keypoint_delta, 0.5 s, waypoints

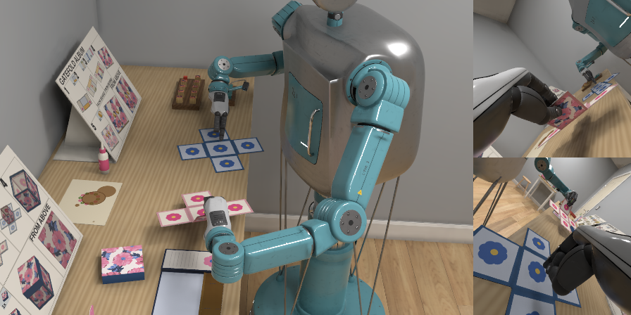R -21 1001 1693, -2 96 -29, -5 -29 -95, 0, tips 21 44 80, 18 48 125, 6 44 75. L -31 926 1197, -18 64 74, 16 77 -62, 0, tips 15 -41 123, 21 -52 125, 4 -53 125. Base. Camera 1040, 2 54 84, 100 -3 0

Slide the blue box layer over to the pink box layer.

R503529503501499500501499500t500500500i500499500m500500500 L500500500t501489496i499506497m501503498 B500501500
